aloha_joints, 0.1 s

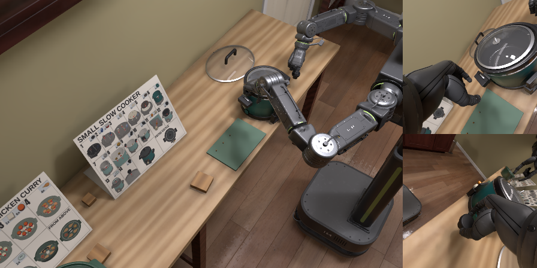R joints 79 31 -84 96 105 -62 -44, 465 2 94, 0 0 -100, -21 98 0, 19, tips 13 17 104, 13 61 105, 5 37 53, -8 35 47, -18 35 43. L joints 83 79 -72 110 89 -64 7, 503 331 200, 0 -1 -100, -91 42 0, 22, tips 13 -15 105, 13 -63 105, 5 -36 62, -8 -34 55, -18 -33 50. Torso joints 732. Base. Camera 31 1332 1399, 36 -49 -80, -81 -59 0
[1.455, 1.375, -1.263, 1.918, 1.546, -1.114, 0.122, 0.27, 0.013, -0.015, 0.105, 0.013, -0.063, 0.105, 0.005, -0.036, 0.062, -0.008, -0.034, 0.055, -0.018, -0.033, 0.050, 1.376, 0.534, -1.470, 1.669, 1.833, -1.089, -0.764, 0.24, 0.013, 0.017, 0.104, 0.013, 0.061, 0.105, 0.005, 0.037, 0.053, -0.008, 0.035, 0.047, -0.018, 0.035, 0.043, 0.732, 0.000, 0.000, 0.000]

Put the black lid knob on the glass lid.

[1.456, 1.375, -1.263, 1.917, 1.547, -1.116, 0.121, 0.27, 0.012, -0.015, 0.105, 0.013, -0.063, 0.105, 0.005, -0.037, 0.063, -0.008, -0.034, 0.055, -0.018, -0.033, 0.050, 1.506, 0.446, -1.452, 1.607, 1.850, -1.104, -0.575, 0.05, 0.015, 0.038, 0.099, 0.016, 0.039, 0.098, 0.005, 0.038, 0.053, -0.008, 0.035, 0.048, -0.018, 0.035, 0.043, 0.732, 0.000, 0.000, 0.000]
